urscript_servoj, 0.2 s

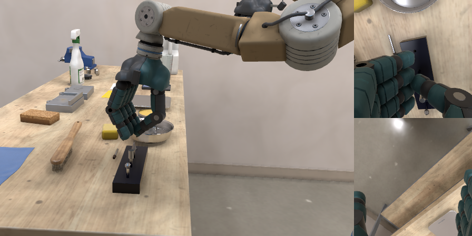R joints 65 -10 56 5 -117 -63, 623 23 275, 0 0 -100, 0 100 0, 156, tips 0 -96 181, 43 93 184, 14 93 184, -14 93 184, -43 93 184. L joints 28 45 61 -144 88 -159, 559 601 105, 11 12 -99, -83 -53 -16, 0, tips 0 9 178, 43 -8 182, 14 -8 182, -14 -8 182, -43 -8 182. Torso joints 717. Camera -35 1062 388, 66 -68 -32, -70 -71 6
servoj([1.1418, -0.1693, 0.9817, 0.0938, -2.0339, -1.1000]) # right
rq_move(0) # right
set_thumb([0.000, -0.096, 0.181]) # right
set_index([0.043, 0.093, 0.184]) # right
set_middle([0.014, 0.093, 0.184]) # right
set_ring([-0.014, 0.093, 0.184]) # right
set_little([-0.043, 0.093, 0.184]) # right
servoj([0.4913, 0.7890, 1.0697, -2.5178, 1.5360, -2.7783]) # left
rq_move(255) # left
set_thumb([0.000, 0.009, 0.178]) # left
set_index([0.043, -0.008, 0.182]) # left
set_middle([0.014, -0.008, 0.182]) # left
set_ring([-0.014, -0.008, 0.182]) # left
set_little([-0.043, -0.008, 0.182]) # left
set_torso([0.717])

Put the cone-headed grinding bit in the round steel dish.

servoj([1.1427, -0.1654, 0.9766, 0.0969, -2.0298, -1.1028]) # right
servoj([0.4954, 0.7857, 1.0644, -2.5266, 1.5382, -2.7807]) # left
set_thumb([0.000, 0.006, 0.176]) # left
set_index([0.043, -0.007, 0.181]) # left
set_middle([0.014, -0.006, 0.181]) # left
set_ring([-0.014, -0.007, 0.181]) # left
set_little([-0.043, -0.007, 0.181]) # left
